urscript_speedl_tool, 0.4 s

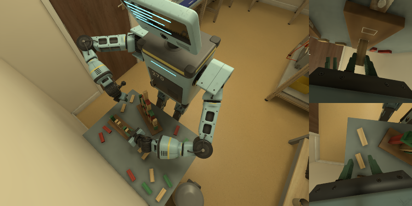R -262 898 548, 9 97 23, 94 -1 -34, 44. L -208 935 310, -67 50 55, -64 0 -77, 24. Base. Camera 1009, -2 87 50, 100 3 0

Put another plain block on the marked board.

speedl(in_tool([0.000, 0.000, 0.000, 0.00, 0.00, 0.00]), a=5) # right
rq_move(153) # right
speedl(in_tool([0.000, 0.000, 0.001, 0.00, 0.00, 0.00]), a=5) # left
rq_move(153) # left
set_base([0.000, 0.000, 0.000])
